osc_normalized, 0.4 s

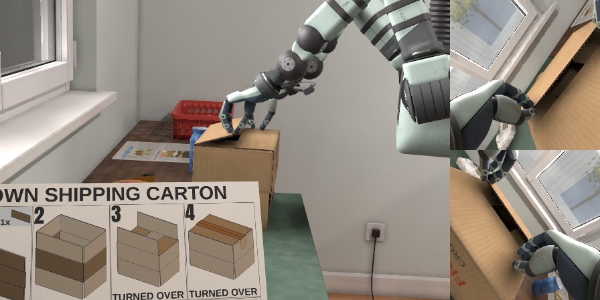R 477 -22 968, 17 5 -98, 95 27 18, 12, tips 13 27 105, 17 51 106, 4 51 105, -10 52 102. L 499 164 989, 18 0 -98, -98 -1 -18, 3, tips 14 -30 104, 18 -46 105, 6 -46 105, -10 -41 100. Base. Camera 172 1653 1274, 22 -95 -22, -97 -23 4

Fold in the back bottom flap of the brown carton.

[0.001, -0.003, 0.000, 0.000, 0.000, 0.000, 0.70, -0.003, 0.012, -0.004, 0.000, 0.000, 0.000, 0.000, 0.000, 0.000, 0.000, 0.000, 0.000, -0.036, 0.002, -0.134, -0.008, 0.249, 0.007, 0.71, 0.000, 0.023, 0.001, 0.002, -0.040, 0.002, 0.000, -0.041, 0.008, 0.000, -0.045, 0.006, 0.000, 0.000, 0.000]
